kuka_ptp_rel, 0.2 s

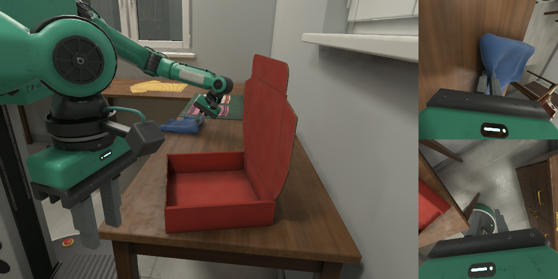R joints 68 88 -76 123 -95 83 -124, 419 -449 170, 0 0 -100, -34 -94 0, 30. L joints 47 50 -61 87 77 -112 -65, 490 380 20, -53 8 -85, -84 13 53, 7. Torso joints 650. Base. Camera 554 -713 404, 0 92 -39, 100 1 2

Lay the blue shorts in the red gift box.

R: PTP_REL {A1 -0.02, A2 0.08, A3 -0.01, A4 0.03, A5 0.01, A6 -0.06, A7 -0.04}
L: PTP_REL {A1 2.98, A2 2.55, A3 -3.20, A4 3.27, A5 2.08, A6 2.95, A7 1.62}
L: GRIP(4.7)
